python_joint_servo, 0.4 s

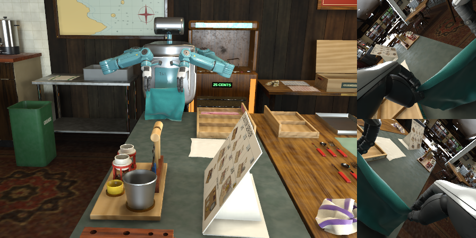R joints 83 32 -69 118 50 -99 72, 486 -96 199, 0 0 -100, 100 5 0, 0, tips 15 37 125, 20 50 125, 3 48 126. L joints 81 32 -67 118 49 -100 70, 488 99 198, 0 0 -100, -100 5 0, 0, tips 16 -41 123, 22 -55 125, 4 -55 125. Torso joints 323. Base. Camera 2459 190 601, -96 -5 -28, -5 100 1
right.servo_j([1.457, 0.560, -1.200, 2.067, 0.871, -1.722, 1.260])
right.gripper.move(0.000)
right.move_thumb(0.015, 0.037, 0.125)
right.move_index(0.020, 0.050, 0.125)
right.move_middle(0.003, 0.048, 0.126)
left.servo_j([1.422, 0.558, -1.161, 2.068, 0.851, -1.737, 1.229])
left.gripper.move(0.000)
left.move_thumb(0.016, -0.041, 0.123)
left.move_index(0.022, -0.055, 0.125)
left.move_middle(0.004, -0.055, 0.125)
torso.move(0.323)
base.move(0.000, 0.000, 0.000)

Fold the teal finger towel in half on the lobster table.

right.servo_j([1.415, 0.551, -1.230, 1.978, 0.810, -1.636, 1.210])
right.move_thumb(0.017, 0.058, 0.118)
right.move_index(0.019, 0.037, 0.121)
right.move_middle(0.004, 0.043, 0.123)
left.servo_j([1.381, 0.550, -1.192, 1.977, 0.791, -1.649, 1.180])
left.move_thumb(0.017, -0.050, 0.120)
left.move_index(0.021, -0.048, 0.122)
left.move_middle(0.004, -0.052, 0.123)
